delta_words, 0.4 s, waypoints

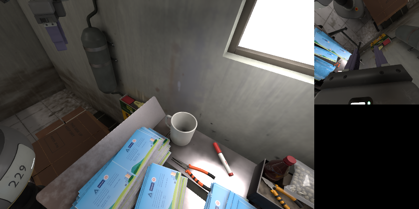R -317 203 483, 1 100 -2, -37 2 93, 44. Camera 1399, 1 71 70, 100 -1 0

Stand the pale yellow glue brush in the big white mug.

R right 58 down 8 away 97 tipnear 1 ccw 28 tipright 1
